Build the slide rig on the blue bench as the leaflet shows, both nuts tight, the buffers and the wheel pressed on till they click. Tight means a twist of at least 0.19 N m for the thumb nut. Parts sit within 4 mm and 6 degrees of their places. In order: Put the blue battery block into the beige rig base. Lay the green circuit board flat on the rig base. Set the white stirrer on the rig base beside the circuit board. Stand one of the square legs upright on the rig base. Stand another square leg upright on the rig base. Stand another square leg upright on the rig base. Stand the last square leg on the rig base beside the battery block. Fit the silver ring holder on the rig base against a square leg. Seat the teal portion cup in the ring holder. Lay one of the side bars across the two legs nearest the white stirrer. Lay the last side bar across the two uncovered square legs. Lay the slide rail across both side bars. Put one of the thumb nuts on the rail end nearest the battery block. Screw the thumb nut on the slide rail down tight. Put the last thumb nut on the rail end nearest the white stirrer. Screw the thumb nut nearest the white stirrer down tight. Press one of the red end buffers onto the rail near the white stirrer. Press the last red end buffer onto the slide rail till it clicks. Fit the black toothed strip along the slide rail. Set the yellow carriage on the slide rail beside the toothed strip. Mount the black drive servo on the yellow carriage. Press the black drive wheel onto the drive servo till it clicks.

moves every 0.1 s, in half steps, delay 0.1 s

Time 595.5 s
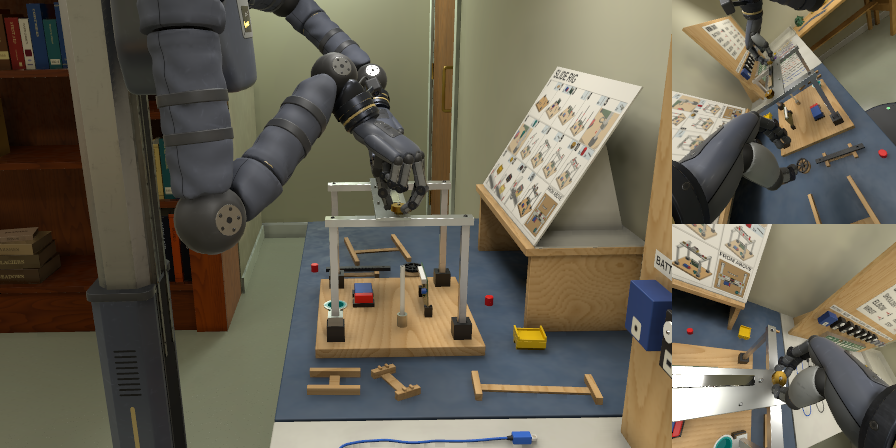C518 R522569499500600500587500451016t515530625i524561626m506561625r490543556l478541551e455562458 L520578594502599486485514598033t515477624i523430625m506429625r490460566l478461559e469486663

hold
hold
hold
hold
Rt503512497i498493498m500496498
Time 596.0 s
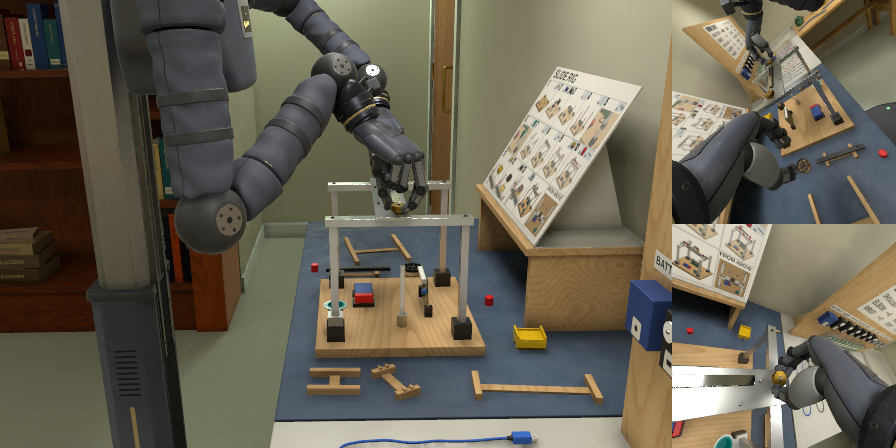C518 R522569499500600500587500451016t515530625i524561626m506561625r490543556l478541551e455562458 L520578594502599486485514598033t515477624i523430625m506429625r490460566l478461559e469486663

Rt501505499i499497499m500498499
R499502499t500499500i500501500m500501500
Rt500498500i500502500m500502500
R500502500t500497500i500503500m500503500
Rt500496500i500503500m500504500
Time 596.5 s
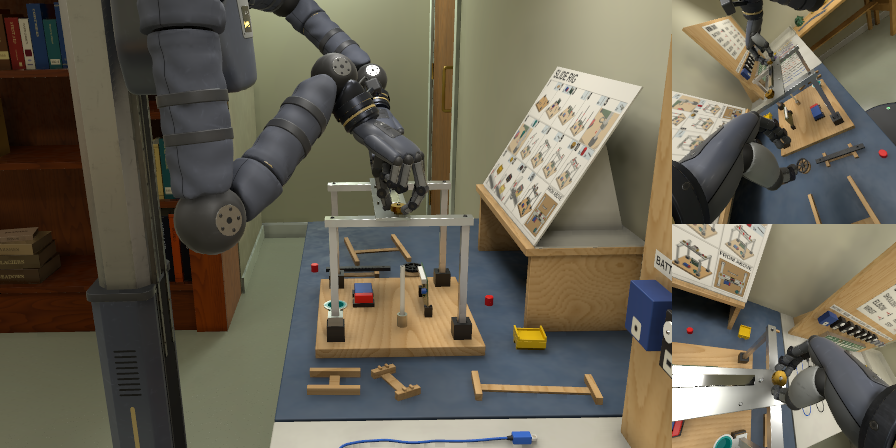C518 R522570499500600500587500451021t515528625i524564626m506563625r490543556l478541551e455562458 L520578594502599486485514598033t515477624i523430625m506429625r490460566l478461559e469486663

Rt500495499i500508499m500506500r500499502l500500502
Rt500497499i500506499r500498506l500499503
Rt500499500i500503500l501498506
Rl500499503
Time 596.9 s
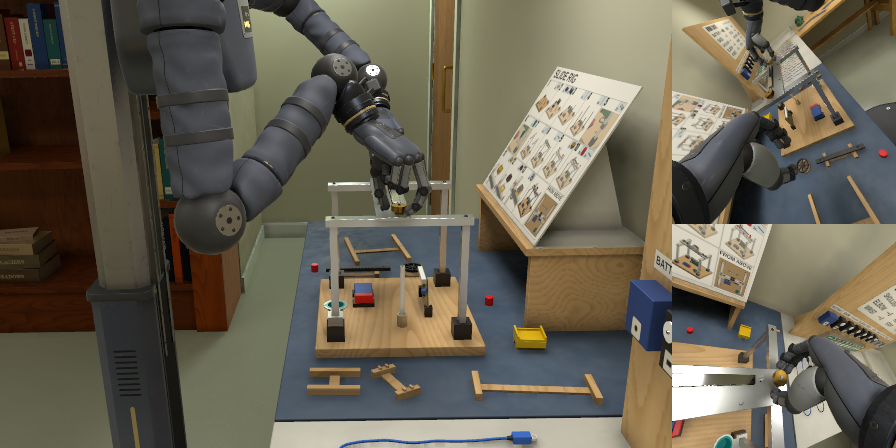C518 R522570499500600500587500451032t515523624i524570625m506569625r490541560l478541553e455562458 L520578594502599486485514598033t515477624i523430625m506429625r490460566l478461559e469486663

Rr500500502l500500502
R500494500r500500502l500500502
R500488500500498500500r500500502
R500490500500484500500r500500502l500500502
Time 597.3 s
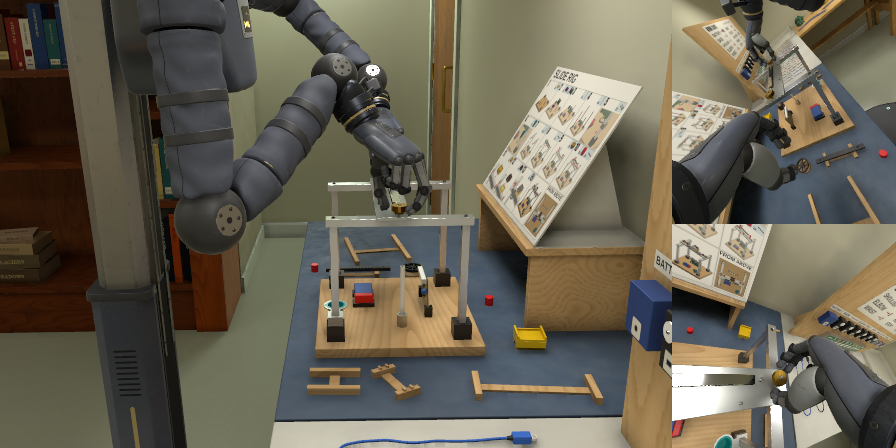C518 R522569499500600500587500451032t515523624i524570626m506569625r490540564l478540557e456562458 L520578594502599486485514598033t515477624i523430625m506429625r490460566l478461559e469486663

R500496500500464500500r500500502e481496479
R499498499500440500500l501499502e475490451
R499498499500420500500l501499501e489476411
R500500497500410500500e505462388
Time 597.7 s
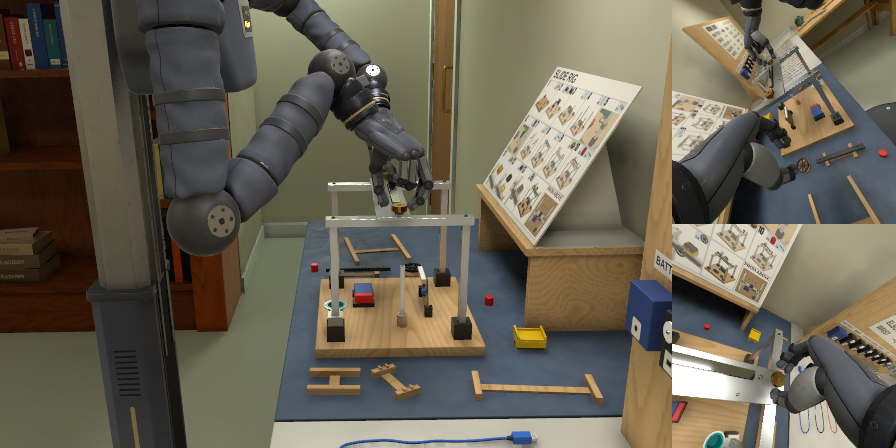C518 R522568499500600499599500483032t515523624i524570626m506569625r490540566l479539559e453559447 L520578594502599486485514598033t515477624i523430625m506429625r490460566l478461559e469486663

R501500499503408500500
R500498500503408500500
R500498500501408501500
R500498500501408501500
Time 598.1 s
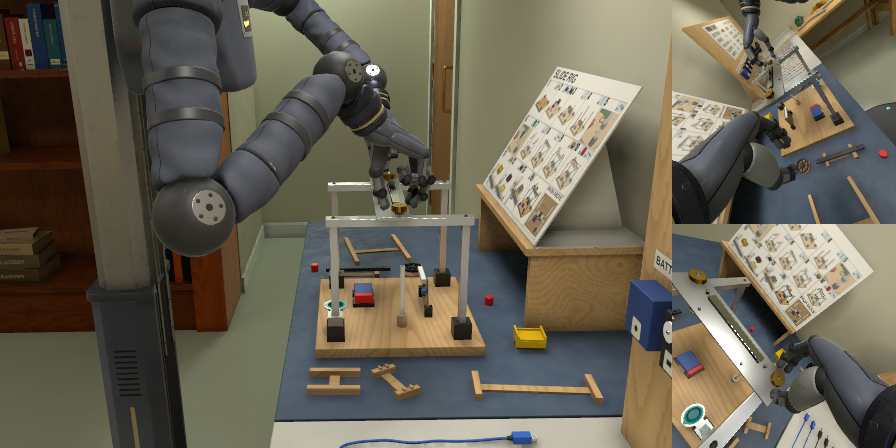C518 R522568499500600499587501550032t515523624i524570626m506569625r490540566l479539560e459547424 L520578594502599486485514598033t515477624i523430625m506429625r490460566l478461559e469486663

R500498500503408500500
R500500500503408500500
R501500499501408501500e559462479
R501498499501408501500e561476501
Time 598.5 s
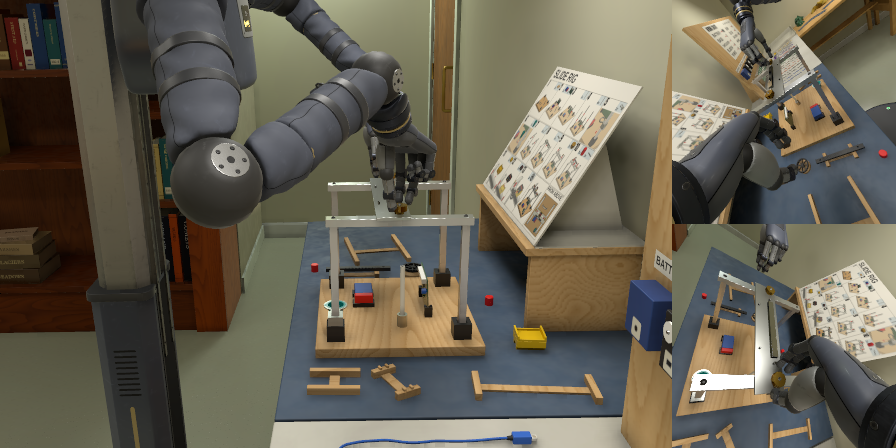C518 R522568499501600499535501594032t515523624i524570626m506569625r490540566l479539560e471536415 L520578594502599486485514598033t515477624i523430625m506429625r490460566l478461559e469486663

R500498500501406501500e565486516
R501500501501406501500
R501500501501408501500
R500500500499408501500e576486540
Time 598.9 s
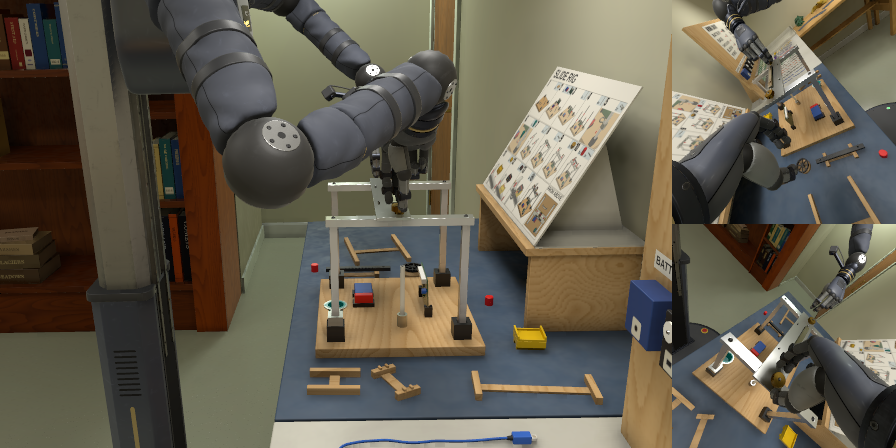C518 R522568499501600500466500594032t515523624i524570626m506569625r490540566l479539560e486534420 L520578594502599486485514598033t515477624i523430625m506429625r490460566l478461559e469486663

R500500500499408501500e574484544
R500500500500422500500
R499502501500444500500e543486531
R499504501499468501500e527488515
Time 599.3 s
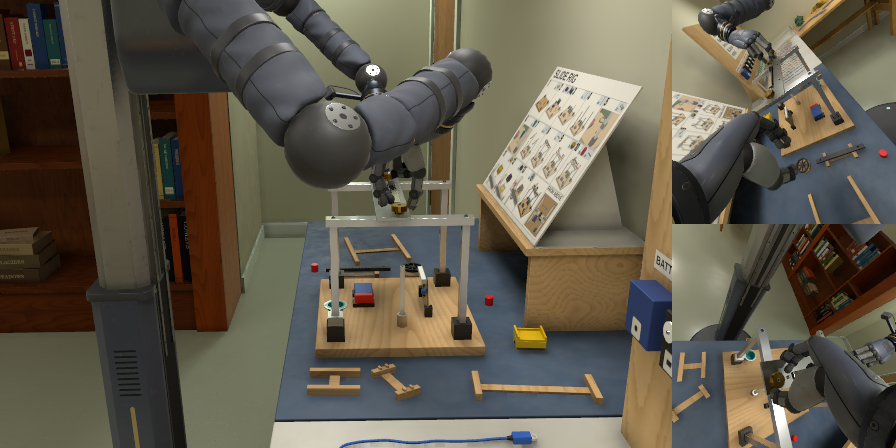C518 R522568499501600501418500557032t515523624i524570626m506569625r490540566l479539560e498530428 L520578594502599486485514598033t515477624i523430625m506429625r490460566l478461559e469486663

R500508500
R500510497
hold
R499502499
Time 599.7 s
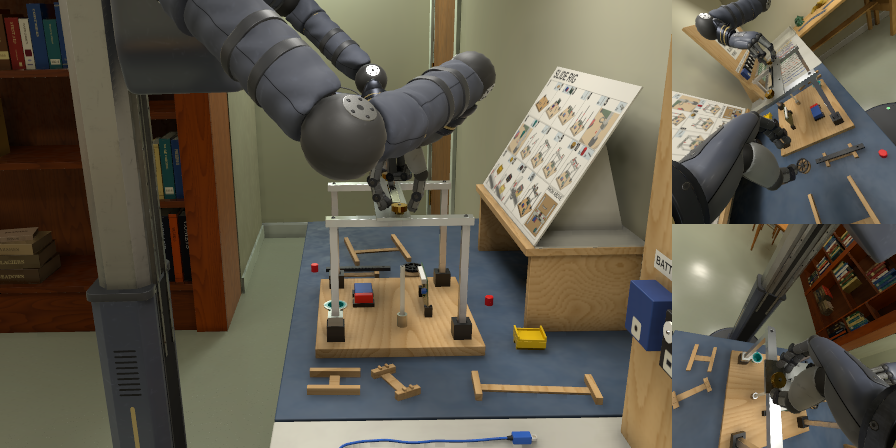C518 R522569499500600500413500549032t515523624i524570626m506569625r490540566l479539560e499530429 L520578594502599486485514598033t515477624i523430625m506429625r490460566l478461559e469486663

Rt500503500i499496499m500498500
Rt500506500i499493500m500496501
Rm500496500
Rt500505500i500495500m500495500
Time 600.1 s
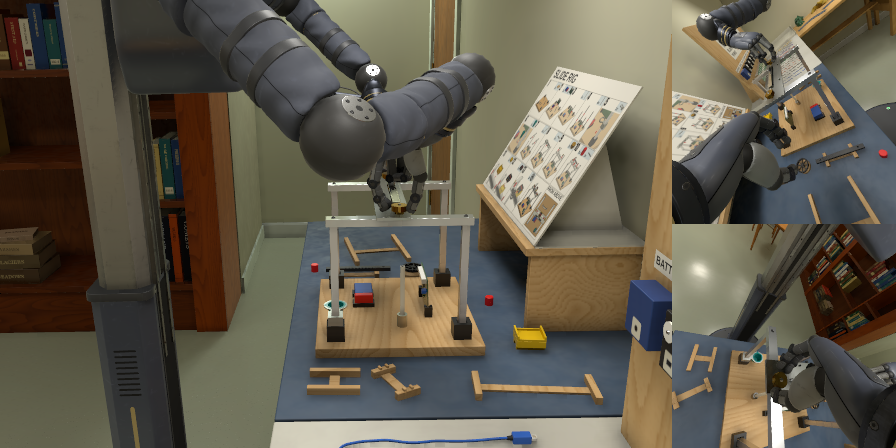C518 R522569499500600500413500549024t515527625i523565626m506567626r490540566l479539560e499530429 L520578594502599486485514598033t515477624i523430625m506429625r490460566l478461559e469486663

R500500500t501500500i500494500m500494500
Rt500499500i500494500
Rt500504499i500498499m500500499
Rt501511497i500498498m500499498r500500498l500500499
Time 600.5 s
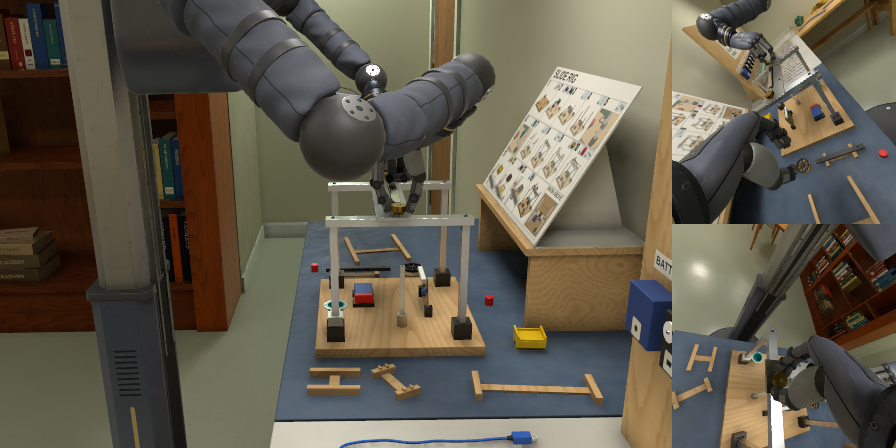C518 R522569499500600500413500549020t515526625i524560626m506561626r490540566l479539560e499530429 L520578594502599486485514598033t515477624i523430625m506429625r490460566l478461559e469486663

Rt501517496i499497498m500497498r500500497l500500497
Ri499494498m499495498l501500497
Rt501513497r500500497
Rm500494498r500500497l501501497
